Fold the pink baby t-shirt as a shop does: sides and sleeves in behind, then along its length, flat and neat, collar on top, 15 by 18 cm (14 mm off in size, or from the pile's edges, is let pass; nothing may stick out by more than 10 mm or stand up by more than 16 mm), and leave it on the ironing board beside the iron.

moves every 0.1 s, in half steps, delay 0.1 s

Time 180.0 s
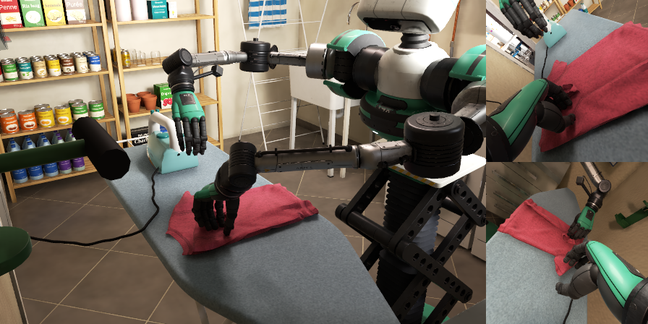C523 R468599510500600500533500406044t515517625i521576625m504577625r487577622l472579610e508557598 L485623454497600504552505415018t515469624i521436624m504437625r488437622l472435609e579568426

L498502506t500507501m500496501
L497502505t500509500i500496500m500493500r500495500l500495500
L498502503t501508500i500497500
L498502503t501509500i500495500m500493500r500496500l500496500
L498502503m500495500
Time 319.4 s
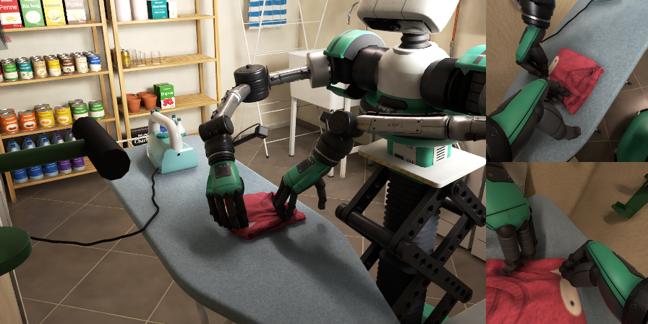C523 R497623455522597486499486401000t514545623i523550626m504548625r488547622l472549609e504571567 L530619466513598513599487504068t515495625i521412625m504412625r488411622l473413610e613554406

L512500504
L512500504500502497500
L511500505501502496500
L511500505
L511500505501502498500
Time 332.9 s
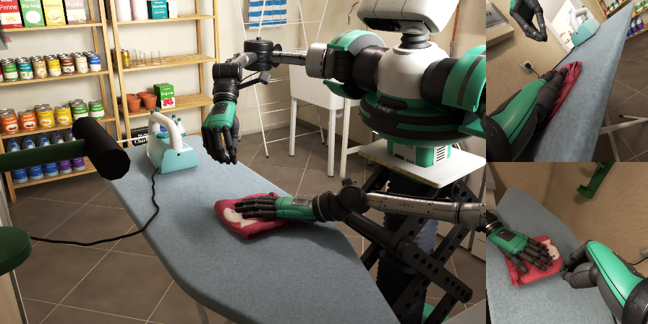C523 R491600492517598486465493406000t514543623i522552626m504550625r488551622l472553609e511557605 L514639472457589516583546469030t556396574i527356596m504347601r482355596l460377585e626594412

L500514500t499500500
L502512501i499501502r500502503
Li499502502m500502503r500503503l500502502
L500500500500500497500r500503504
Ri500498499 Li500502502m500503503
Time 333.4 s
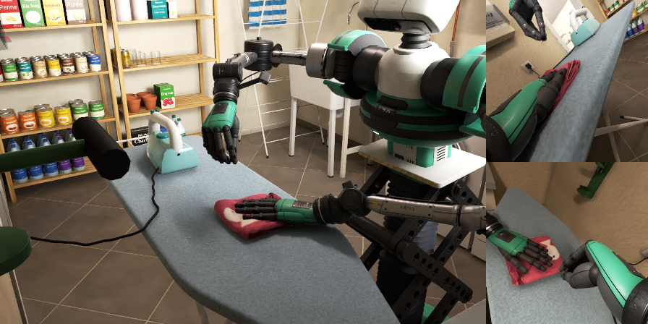C523 R491600492517598486465493406000t514543623i522552626m504550625r488551622l472553609e511557605 L514640473455588516582548469031t555396574i527355596m504345600r482353596l460376584e626595413

Lt501500501r501503503
L500504500r500501501
Lr500502501l500501501
Lt501501500r501503502
Lt500500501
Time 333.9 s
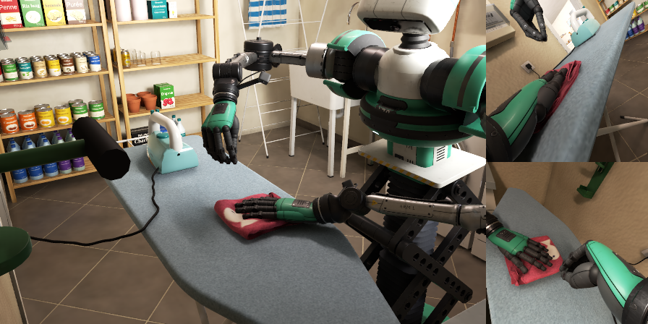C523 R491600492517598486465493406000t514544623i522552626m504550625r488551622l472553609e511557605 L514640472455588516582548469030t556396575i527357597m504347602r482355597l460377585e626595413

Lm501501502
Lr500502503
L502508501
L502510501t500499499m500501501
Lm500501500
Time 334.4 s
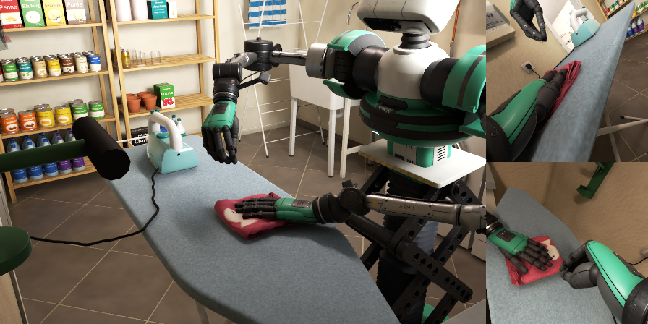C523 R491600492517598486465493406000t514544623i522552626m504550625r488551622l472553609e511557605 L514640472455588516582548469030t556397575i527357597m505346602r483355597l460377585e626595413

hold
L500492500t499500500m500502502
L500476500t501500500
L496466502t500500501m500502502
L490466503500498497500m500500499r500499500
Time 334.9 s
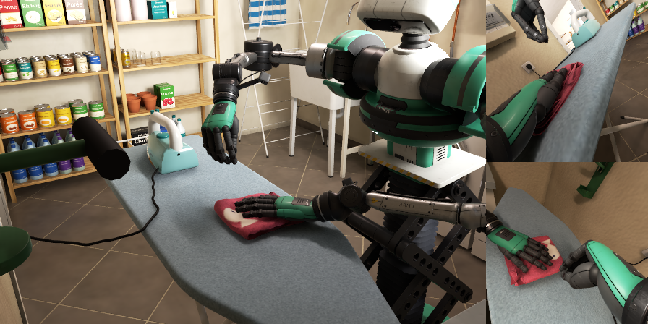C523 R491600492517598486465493406000t514544623i522552626m504550625r488551622l472553609e511557605 L514638473456588516583547469029t555396574i527357597m504347603r483357599l460378586e626594412

L479474505500494497500i500499499m500499499r500498498l500499499
L471484506500492497500
L465498507500492497500
L465508507498492499500r500501500
L479518505500494500500r500501500
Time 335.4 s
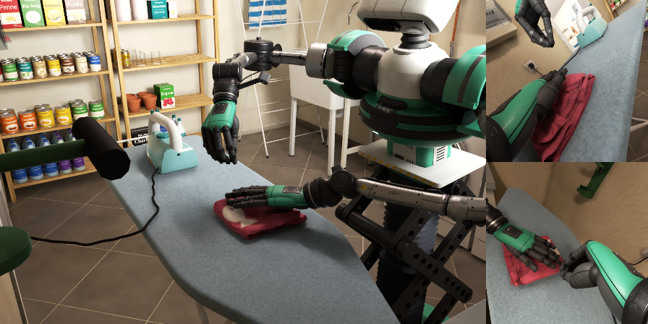C523 R491600492517598486465493407000t514544623i522552626m504550625r488551622l472553609e511557605 L508632474457589514585545473030t555396575i527356597m504347602r483358601l460377585e620594413

L493526503r499496495
L500528500
Ri499497499 L502528501
L502524501r500496494
L500520500r500500498
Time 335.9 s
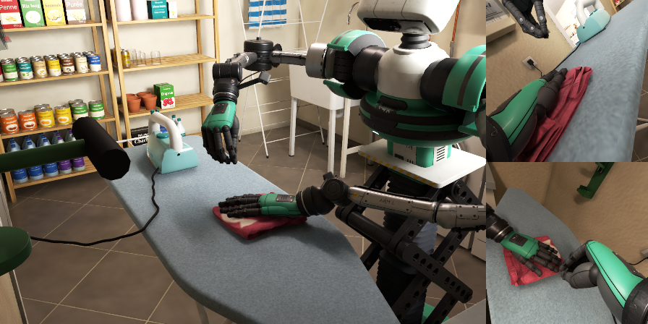C523 R491600492517598486465493406000t514544623i522552626m504550625r488551622l472553609e511557605 L505638474457589513586545476030t555396575i527356597m504347602r482357600l460377585e618598416

Lr500499498
L501510498r500500497
L501496498i500501501
L501478498r500500497
L503466495t501500500r500500499
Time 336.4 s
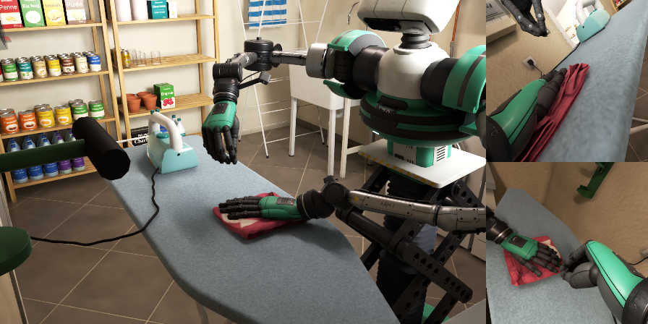C523 R491600492517598486465493407000t514543623i522552626m504550625r488551622l472553609e511557605 L505639474456589513585546476030t555396574i527356596m505346601r482355595l460377585e619599416

L505464489498500499500r500499500
L511472481r500499501e508472481
L517486473r500500502e518472481
L518498468t501500500r500502503
L516506470t500501500
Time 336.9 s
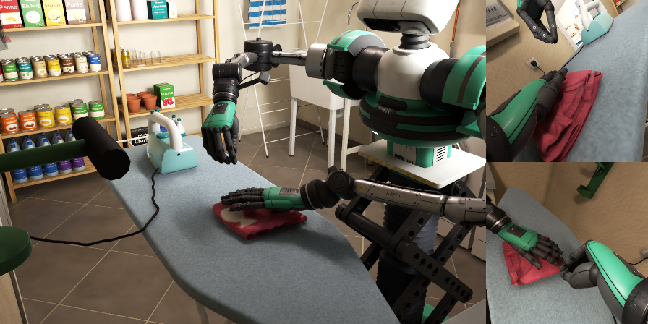C523 R491600492517598486465493406000t514543623i522552626m504550625r488551622l472553609e511557605 L507632470457589512586545476029t556396574i527357597m505347602r482353595l460377585e621593412

L511518481t501500500
L506526492t496499500
L500530500t498499500
L500528500t495498500
L500522500t499500500
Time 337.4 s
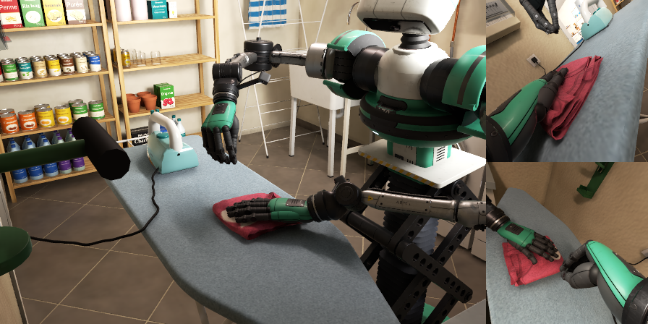C523 R491600492517598486465493407000t514543623i522552626m504550625r488551622l472553609e511557605 L510637466457589512586545475030t556396574i527357597m505347602r482355597l460377585e624593412

L502518501
L500514500
Rt500501499i500498500 Lt502501501
hold
L503512500l500501501
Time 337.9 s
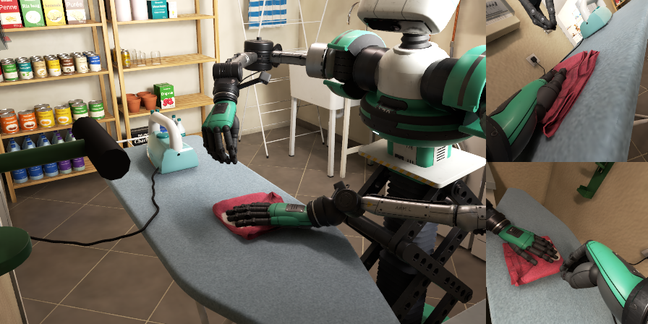C523 R491600492517598486465493406000t514543623i522553626m504550625r488551622l472553609e511557605 L510640466456589513585546476030t555396574i527356596m504346601r482355597l460377585e625595413

hold
Li500502502m500502502
Ri500498499 Li501502503m500502503
Rt500502499
L500504500i501503503m500503503
L500490500t502501501m500503503
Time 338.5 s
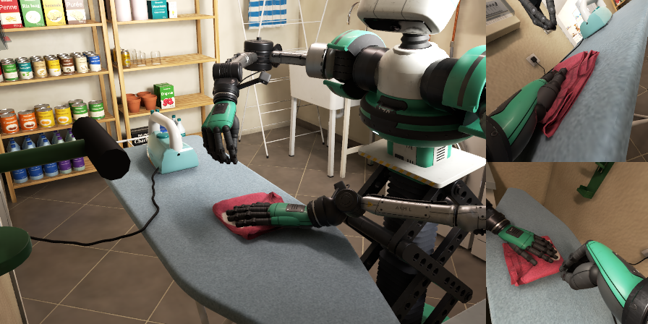C523 R491600492517598486465493406000t514543623i522552626m504550625r488551622l472553609e511557605 L510640466456589513585546476031t555396574i527355596m504345601r482355597l460377585e625595413

L502476497
L504470491
L509472484t499500500m499500500
Rt500503500i499498499 L516480474500498500500t498499500i499499499m500499499
L520492468
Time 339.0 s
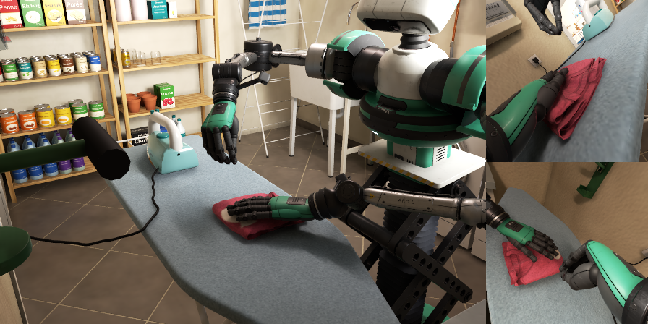C523 R491600492517598486465493406000t514543623i522552626m504550625r488551622l472553609e511557605 L511634464457589512586545476029t557397575i527358598m504348604r482355597l460378586e626591411

L521504463m500499499
L516514470t500500499i500499499
L509522484t501500500
L502528497t500500499
L499530502
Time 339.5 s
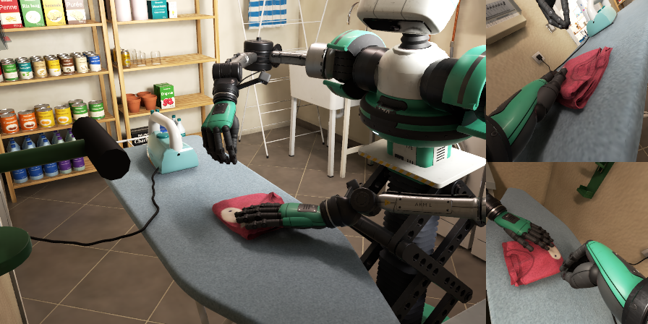C523 R491600492517598486465493407000t514544623i522552626m504550625r488551622l472553609e511557605 L515636457457589512586545476029t556396574i527357597m504347602r482355597l460378586e632587409

L500526503
L503520500t500500501
L501518498
L500518500t501501501i500502502
L501508498i500502503m501501501r500501502
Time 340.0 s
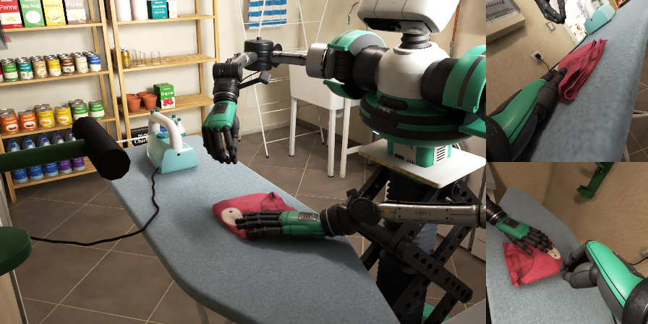C523 R491600492517598486465493407000t514544623i522552626m504550625r488551622l472553609e511557605 L515640457455589513585546476030t556396573i527355595m504346601r482354596l460377585e632590410

L501488498t500501502l500499500
L500470500i500503503r501502502
Rt500502499 L500458500i500503503
L500452500498500499500i500501500e496468488
L501452498t501500499i500499499r500499499
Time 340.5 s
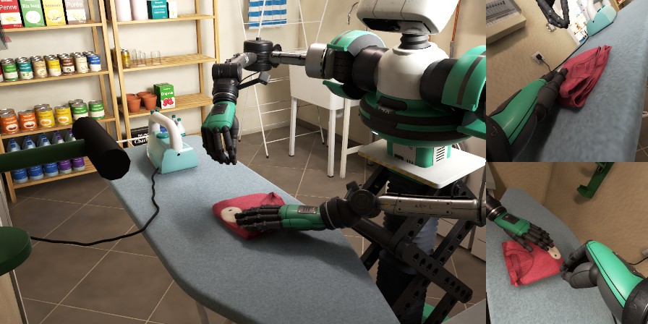C523 R491600492517598486465493406000t514544623i522552626m504550625r488551622l472553609e511557605 L515635457457589512586545476029t556397575i527358598m505347602r483356598l460377585e632587409

L502454497500498497500i500498498
L503456495502498494500t500499499
L505456493501498491500
L507456490503498490500
L508456489504498488500t500500501
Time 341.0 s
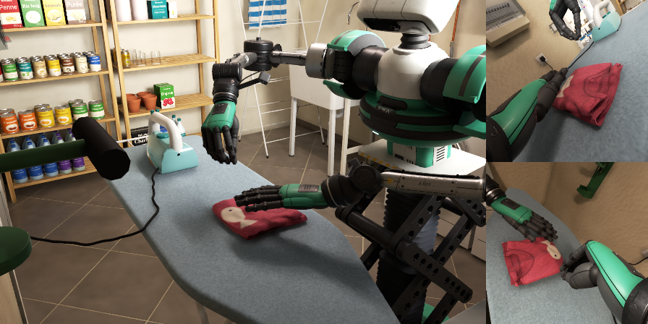C523 R491600492517598486465493406000t514543623i522552626m504550625r488551622l472553609e511557605 L516623456460591512588542478030t557396574i527356597m505347602r483355597l460377585e632579406

L509456487503498485500t499500500
L510456483503496482500
L511456481504496481500
L513458482505496479500
L514458480505496476500
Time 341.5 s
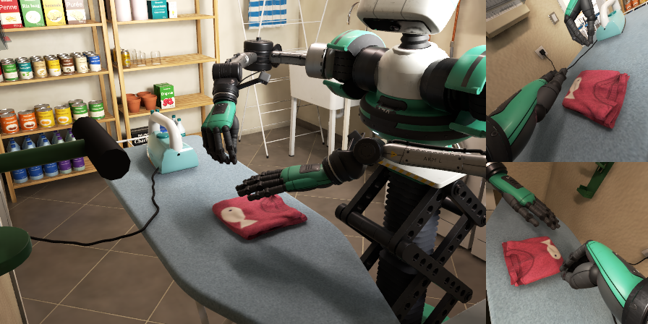C523 R491600492517598486465493406000t514543623i522552626m504550625r488551622l472553609e511557605 L519611452473595514594529482030t555396574i527356597m505347602r483355597l460377585e632571404

L515458479504498473500e491470496
L515458479504498473500
L513466482503498478500
L507484490
L502496497
